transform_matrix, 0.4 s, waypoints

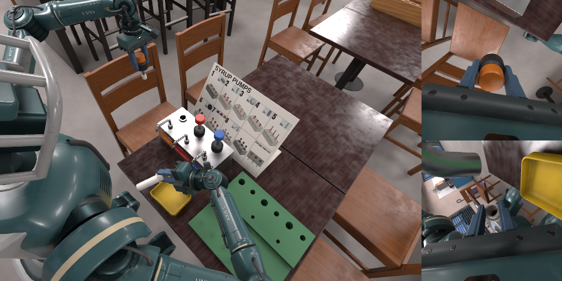R 289 -60 131, -37 80 -48, 2 -51 -86, 24. L 481 283 305, 1 -5 -100, -98 -18 0, 44. Base. Camera 122 -376 850, 45 35 -82, 69 -72 7
right matrix: 0.930 0.016 -0.367 0.289 0.324 -0.505 0.800 -0.060 -0.173 -0.863 -0.475 0.131; gripper: 0.024
left matrix: 0.183 -0.983 0.007 0.481 -0.982 -0.183 -0.049 0.283 0.050 0.002 -0.999 0.305; gripper: 0.044
base: 0.000 0.000 0.000

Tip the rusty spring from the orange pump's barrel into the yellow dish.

right matrix: 0.948 -0.147 -0.283 0.286 0.185 -0.470 0.863 -0.061 -0.260 -0.870 -0.418 0.101; gripper: 0.015
left matrix: 0.183 -0.983 0.007 0.481 -0.982 -0.183 -0.049 0.283 0.050 0.002 -0.999 0.306; gripper: 0.033
